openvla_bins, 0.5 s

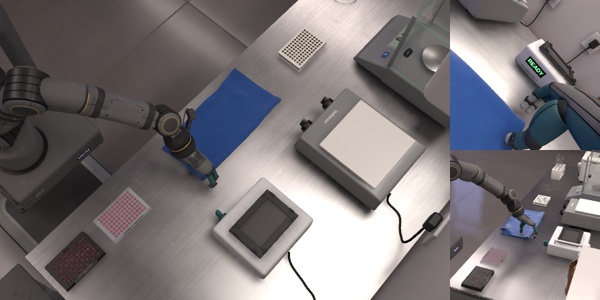R -56 62 1464, -1 39 92, 74 62 -26, 44, tips 13 11 105, 18 67 105, 3 68 105. Camera 2295, 1 -39 -92

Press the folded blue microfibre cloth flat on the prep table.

128 129 130 128 128 128 140 128 128 128 128 128 128 128 128 128
